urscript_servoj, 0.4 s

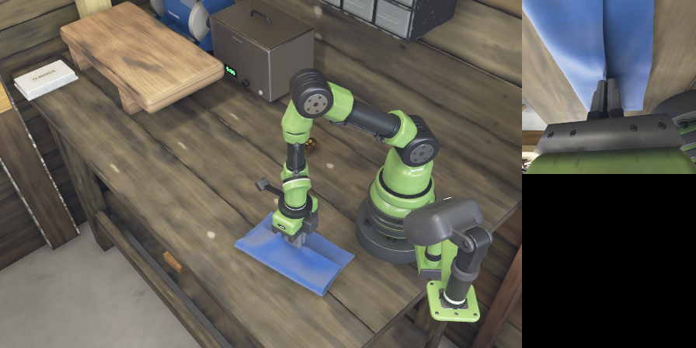R joints -17 48 132 1 0 48, 224 67 49, 0 0 -100, -54 -84 0, 3. Camera 206 801 979, 8 -70 -71, -100 -8 -4
servoj([-0.2890, 0.8447, 2.2970, 0.0231, -0.0059, 0.8394])
rq_move(248)

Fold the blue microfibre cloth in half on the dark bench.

servoj([-0.0996, 0.9217, 2.4698, 0.0657, -0.2891, 0.7499])
rq_move(255)
